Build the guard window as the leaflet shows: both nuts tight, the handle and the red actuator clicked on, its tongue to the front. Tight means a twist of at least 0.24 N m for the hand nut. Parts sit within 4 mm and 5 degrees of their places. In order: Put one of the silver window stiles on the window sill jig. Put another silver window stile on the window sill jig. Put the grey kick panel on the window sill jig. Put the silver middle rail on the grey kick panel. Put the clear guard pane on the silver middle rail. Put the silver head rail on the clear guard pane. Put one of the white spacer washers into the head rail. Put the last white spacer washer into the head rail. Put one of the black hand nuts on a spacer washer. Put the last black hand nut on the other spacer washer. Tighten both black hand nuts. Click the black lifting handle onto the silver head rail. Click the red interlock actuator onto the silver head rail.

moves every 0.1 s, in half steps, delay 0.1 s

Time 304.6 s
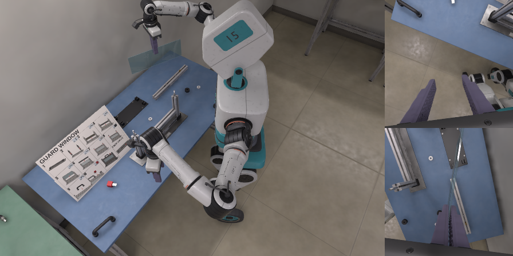C556 R449749536500600500447501585003e512704570 L465759369500600499509501600056e520710322

R501500381499480499500e464478457
R501500381499480501500e461484454
R501498384499480501500e459486450
R501498384499480501500e457484442
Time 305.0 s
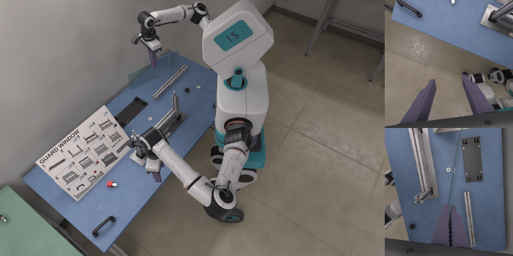C556 R449749513500600500436501577003e503700559 L465759369500600499509501600056e520710322

R501500384500482500500e458484435
R502502383500482500500e460486428
R501508384499482501500e462490425
R501528393499484501500
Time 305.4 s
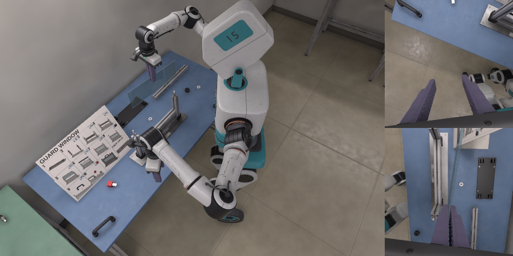C556 R449749487500600500425500567003e494697543 L465759369500600499509501600056e520710322

R501550407499486501500
R500566443500490500500
R500570477500494500500
R499548493
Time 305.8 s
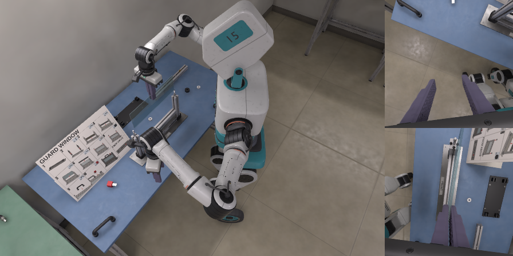C556 R450761470501600502419500559003e487701533 L465759369500600500509500600056e520710322

hold
R499504501
hold
R497504503491500506500
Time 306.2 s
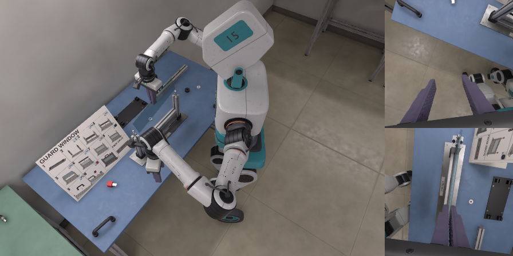C556 R450764470501600502419500559003e487702533 L465759369500600500509500600056e520710322

R496506501479500515500
R496504501466500525500
R497502503472500520500
hold
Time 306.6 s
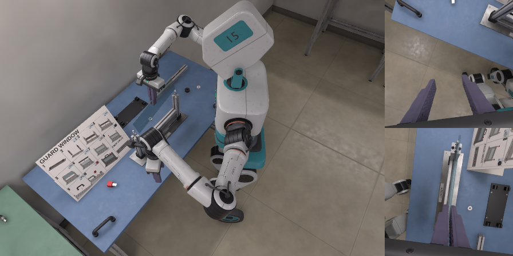C556 R449765470490599487419500558003e491704545 L465759369500600500509500600056e520710322

hold
R503496506487500510500
R504486510479502515500
R504490510482502513500
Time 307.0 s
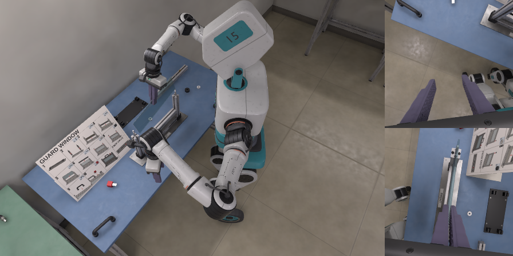C556 R450763470487598482419499558004e494705550 L465759369500600500509500600056e520710322

hold
hold
hold
R499510504491500506500
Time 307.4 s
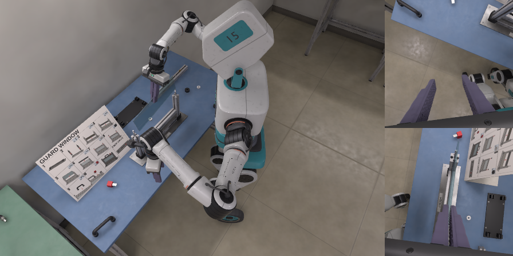C556 R450763470484596479419500558003e495705552 L465759369500600500509500600056e520710322

R497518503489500506500
R499522504
R499520504
R501514510496502504500
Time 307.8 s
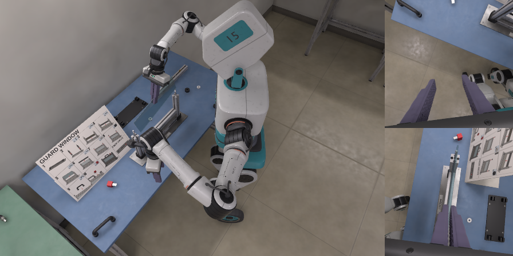C556 R450765470483595475419500558004e495708554 L465759369500600500509500600056e520710322

R504510513
R503510509499500501500
R499514501500500500500
R496512499
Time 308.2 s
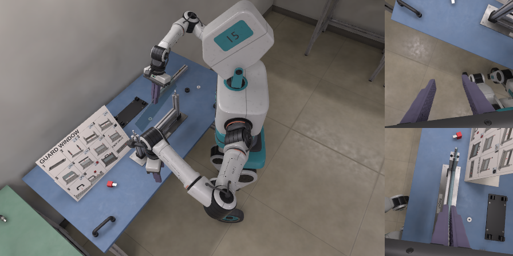C556 R451767471483596477419500558003e495708554 L465759369500600500509500600056e520710322

R496510499496500501500
R496510501
R496510501
hold
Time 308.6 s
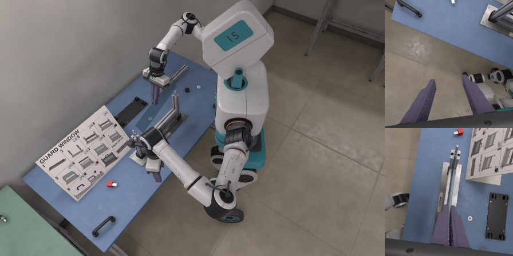C556 R450768471485596478419500558003e494708553 L465759369500600500509500600056e520710322

hold
hold
R499494501
R499482501e511492511
R499476504e510486507
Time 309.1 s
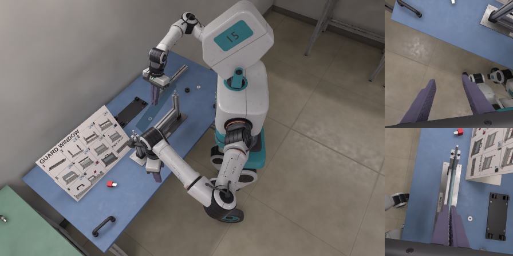C556 R450767470484596476419500558003e495707554 L465759369500600500509500600056e520710322

R500474503
R500482500
hold
hold
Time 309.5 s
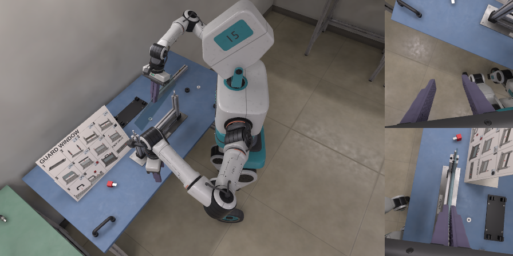C556 R450763471483595476419500558003e496706554 L465759369500600500509500600056e520710322

hold
R500506500499500501500
R500512500497500503500
R500514500
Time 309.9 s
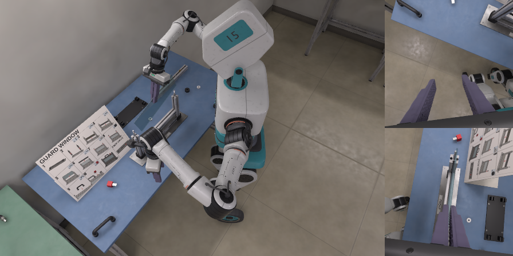C556 R450765471482595474419500558003e496707555 L465759369500600500509500600056e520710321

R501512501
R504508507
R507506510
R504508504500500500500
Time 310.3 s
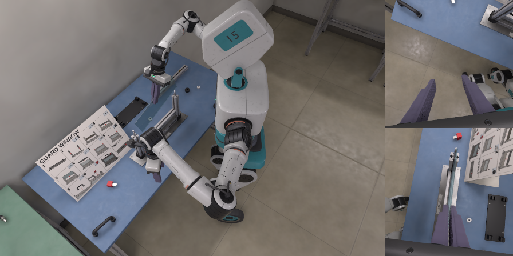C556 R451766472482595476419500558003e496707556 L465759369500600500509500600056e520710321

R497510497501500499500
R494510494
R496506493499500501500
R497506494
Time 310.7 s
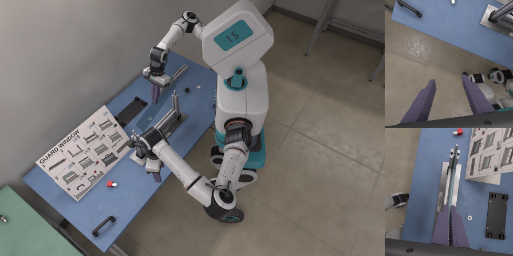C556 R451768471484596478419500558003e495707553 L465759369500600500509500600056e520710321

R497506497
hold
hold
hold
R499492499
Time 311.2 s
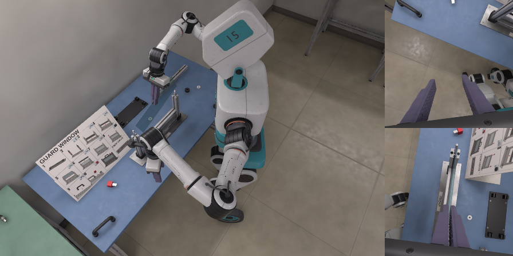C556 R451768471485597479419500559003e494707553 L465759369500600500509500600056e520710321

R499482499
R500474500
R500474500
R499484499
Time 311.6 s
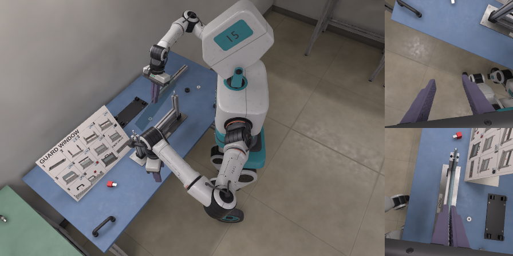C556 R450763471483596477419500559003e495706554 L465759369500600500509500600056e520710322

hold
R500498500
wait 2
R500506500499500501500
R499512499
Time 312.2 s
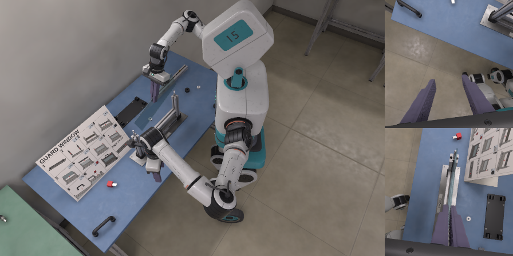C556 R450763471483596476419500558003e495706554 L465759369500600500509500600056e520710322

R499514501
R500514503
R506510506
R508504509
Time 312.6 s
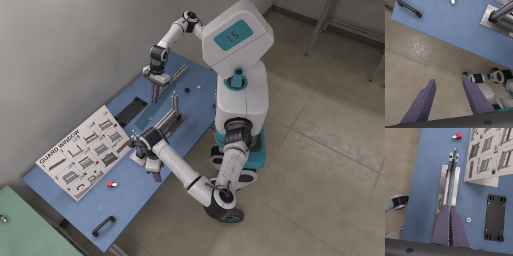C556 R450766471483596476419500558003e496707555 L465759369500600500509500600056e520710321

R504504504501500499500
R499508499503502497500
R496508496
R496506493500500500500
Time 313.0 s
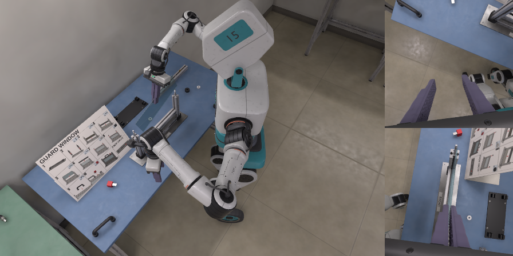C556 R451767472484596478419500559003e495707553 L465759369500600500509500600056e520710322

R496504496
R499504499
hold
hold
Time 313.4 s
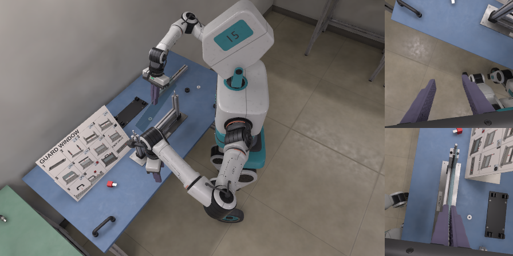C556 R450768472485597480419500559003e494707552 L465759369500600500509500600056e520710321

hold
R499492499
R499480499
R500472500
R500474500
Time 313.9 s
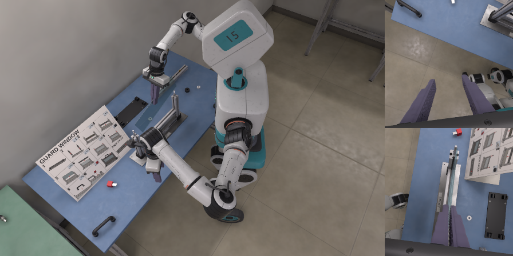C556 R450765471484596478419500559003e495707553 L465759369500600500509500600056e520710322

R500484500
R500494500
hold
hold
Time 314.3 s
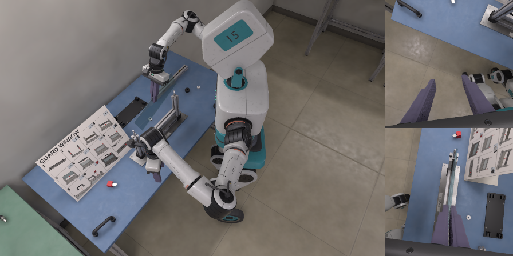C556 R450763471484596478419500559003e495706553 L465759369500600500509500600056e520710322

R501504496499500501500
R503512494497500503500
R503514497497500503500
R501512501
R504508507
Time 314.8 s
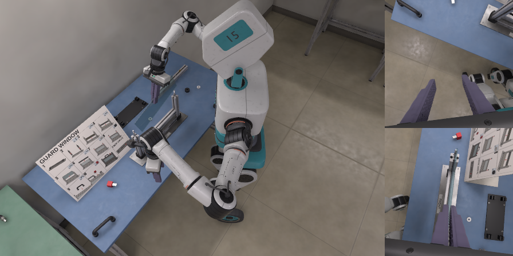C556 R451765471482595476419500559003e495707554 L465759369500600500509500600056e520710322

R507504510
R504504504503500497500
R499508499504500496500
R497508494
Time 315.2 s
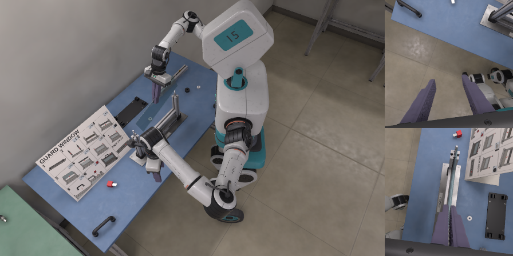C556 R451767472484596478419500559003e495708554 L465759369500600500509500600056e520710322

R496506493e499494493
hold
R499502499
hold
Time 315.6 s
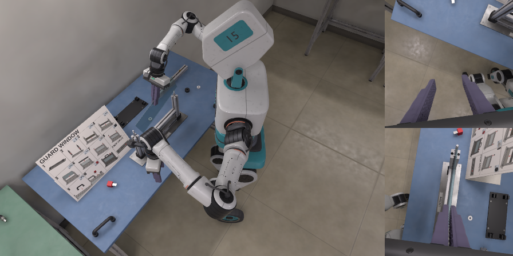C556 R451768471484596478419500559003e495707553 L465759369500600500509500600056e520710322

hold
hold
R500526500
R500554500
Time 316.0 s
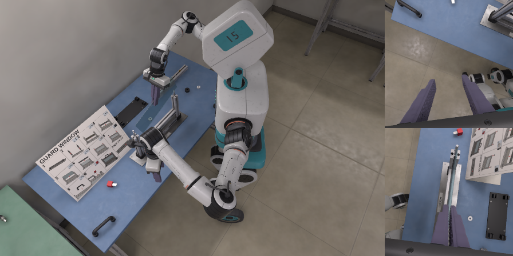C556 R451770471484596478419500559003e494708553 L465759369500600500509500600056e520710322

R500572503
R500576500
R500574500
R501572501
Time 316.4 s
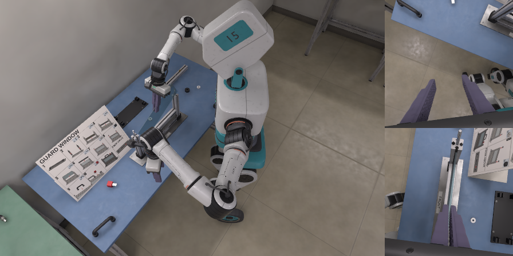C556 R450782470484596479419499559004e492713553 L465759369499600500509500600056e520710322

R506580509
R504582510
R504572510503498494500
R504560510
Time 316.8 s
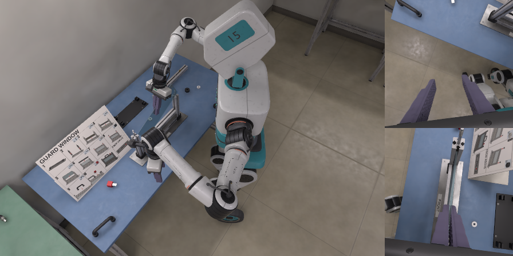C556 R450787470482595476419499559002e492716554 L465759369499600500509500600056e520710321

hold
hold
R503536509504500496500
R501514504501500499500
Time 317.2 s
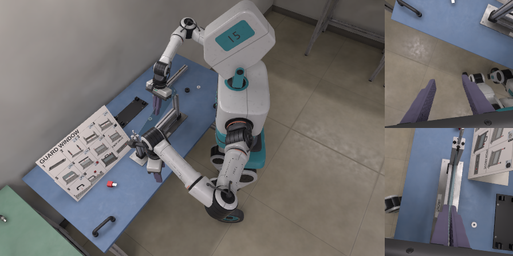C556 R450787470481595476419499559004e492716554 L465759369499600500509500600056e520710321

R500482503e503482497
R500448500500498500500
R499424496496500504500
R500424497493500507500
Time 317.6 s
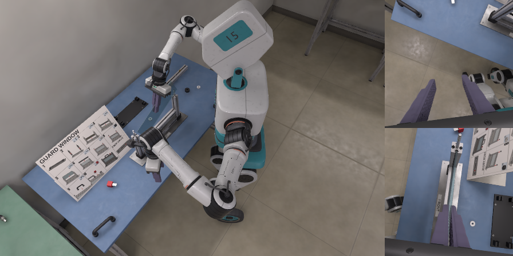C556 R450777470481595475419499559004e494712555 L465759369500600500509500600056e520710322

R496426496483498514500
R490426490470498521500
R489426489460500525500
R490432490457498528500
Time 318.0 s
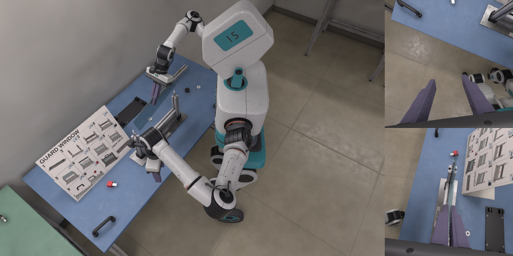C556 R448761468467584456419499559004e502713565 L465759369500600500509500600056e520710322

R494458494473498518500
hold
hold
hold
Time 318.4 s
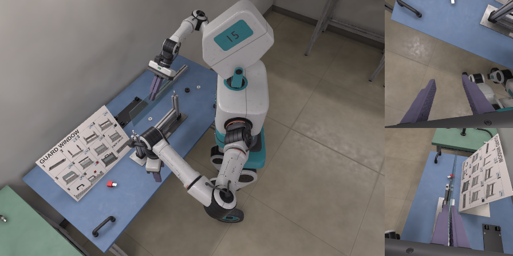C556 R447756467461575446419500558004e507716570 L465759369500600500509500600056e520710322

hold
hold
R500514500e501500501
R500530500e501504501
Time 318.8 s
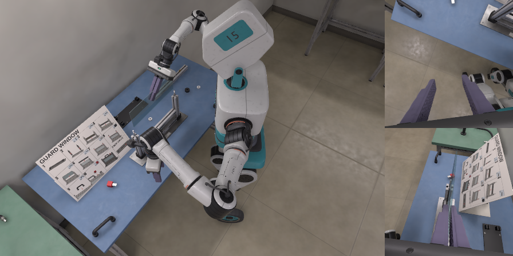C556 R447758467461575446419500558004e507716570 L465759369500600500509500600056e520710322

R500538500
R500540500
R500538500
R500536500
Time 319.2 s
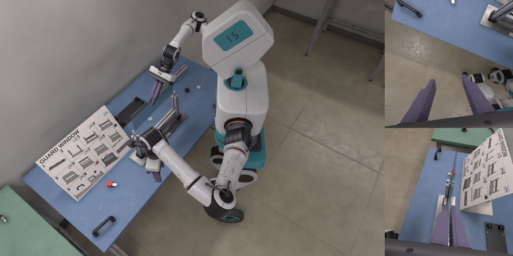C556 R447766467461575446419500558004e506719571 L465759369500600500509500600056e520710322

R501520501499502499500
hold
R500500500500500500500
hold
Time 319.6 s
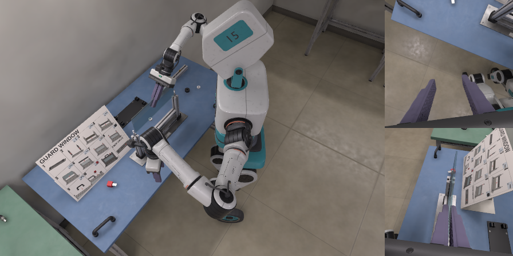C556 R447768467461575446419500559004e506720571 L465759369500600500509500600056e520710322

hold
R501506499497500503500
R501512499496498504500
R500514500
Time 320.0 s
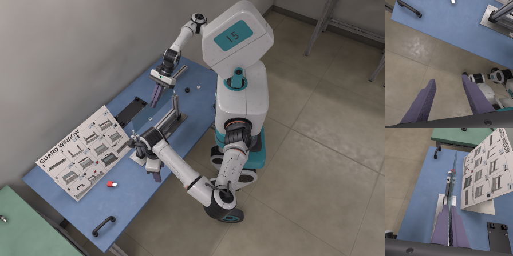C556 R448770467460573445419500558004e507722572 L465759369500600500509500600056e520710322

R500512500
R501508504
R504504507
R504506504501500499500
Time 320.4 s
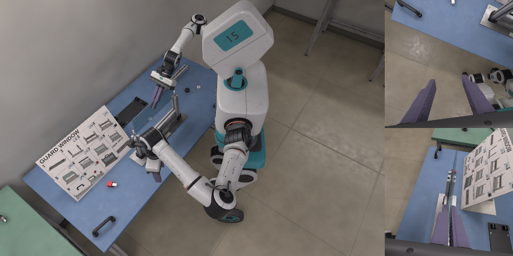C556 R448772468460573445419500558004e508723572 L465759369500600500509500600056e520710322

R501508499506500497500
R497508494
R496504496
R499504499
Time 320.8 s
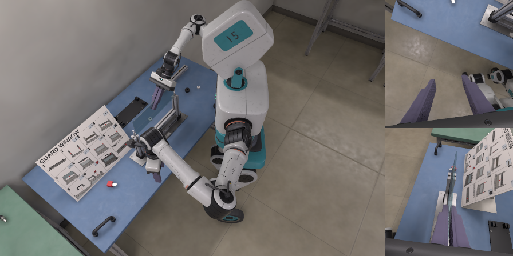C556 R447774467461575446419499558004e506722571 L465759369500600500509500600056e520710322

hold
hold
R500500500
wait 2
R500526500
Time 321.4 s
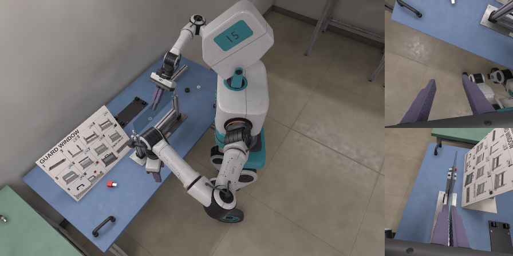C556 R447774467461575446419499558004e506723571 L465759369500600500509500600056e520710322

R500554500
R500570500e494524497
R500576500
R501574501
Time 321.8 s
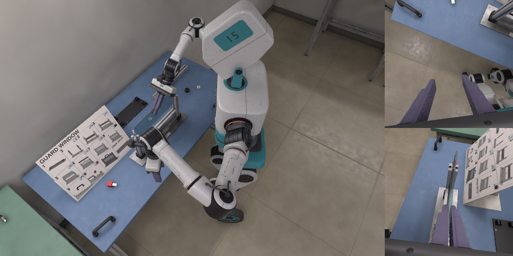C556 R447789467461575446418499558004e505729571 L465759369500600500509500600056e520710322

R501564501
R500544500
R500526500
hold
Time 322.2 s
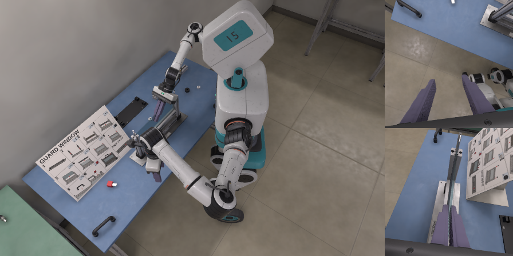C556 R447799467461575447419499558004e504734570 L465759369500600500509500600056e520710322

R501504501
hold
hold
R500500500
hold
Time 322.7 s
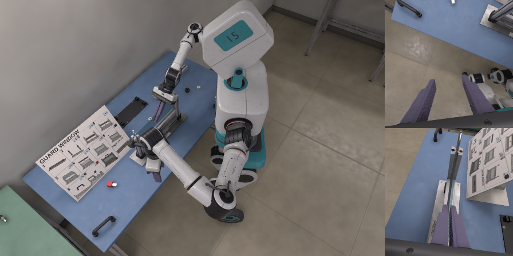C556 R447799467461575447419499558004e504734570 L465759369500600500509500600056e520710322

hold
hold
R500500500500500500500
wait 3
R500500500500500500540
R500500500500500500540
R500500500500500500540
R500500500500500500540
R500500500500500500540
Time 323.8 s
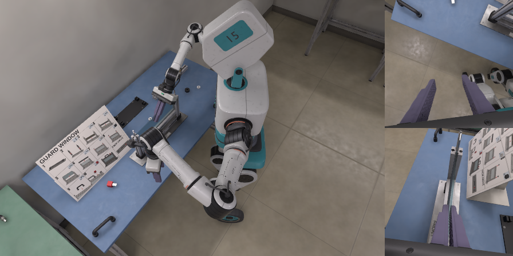C556 R447799467461575446419500558029e504734570 L465759369500600500509500600056e520710322

R500500500500500500538
hold
hold
hold
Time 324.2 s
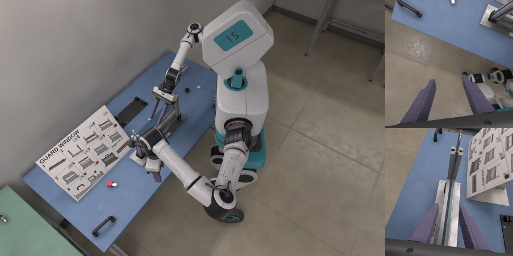C556 R447799467461575447419500558056e504734570 L465759369500600500509500600056e520710322

hold
R500492500
R500460503
R501432516501500499500
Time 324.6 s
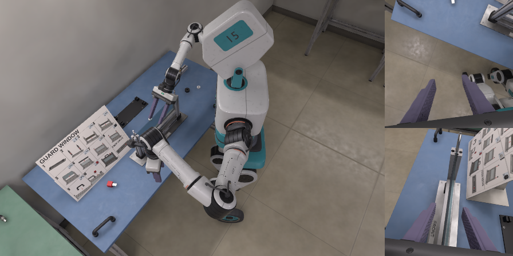C556 R447793467461575447419500558056e504733570 L465759369500600500509500600056e520710322

R507426550507500496500
R511436585511500492500
R515462609513500490500
R513486622514500489500e572488542
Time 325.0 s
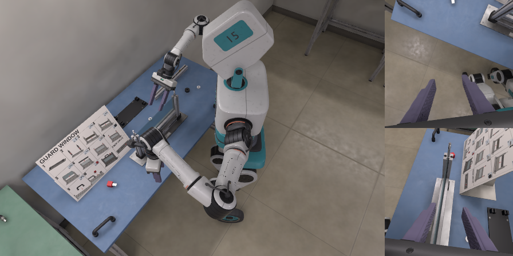C556 R449782484465580452419499558056e515726578 L465759369500600500509500600056e520710322

R513498627516500487500
R515504629516500487500
R516506627518498487500
R517506629520500486500
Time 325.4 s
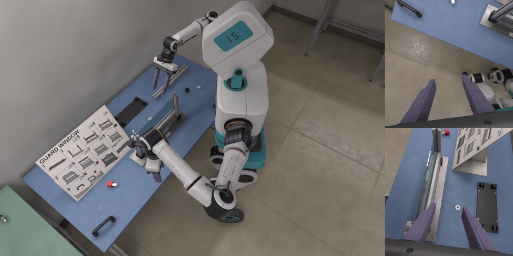C556 R453782512472588462418499558056e529726585 L465759369500600500509500600056e520710322

R516506630520500486500
R515506632520500486500e531496509
R515506632520500486500
R516512630520500486500
